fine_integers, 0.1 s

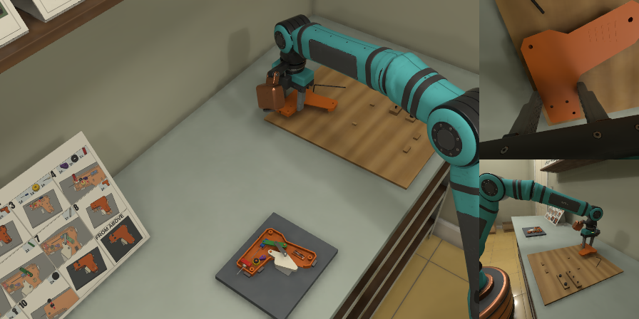R 888 -1 38, 0 0 -100, -95 -30 0, 51. Camera -65 717 1060, 60 -34 -73, -53 -85 -4
88793,-120,3828,25315,-18595,-24,5089

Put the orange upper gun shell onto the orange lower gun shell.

88743,-128,4691,25318,-18598,0,4493
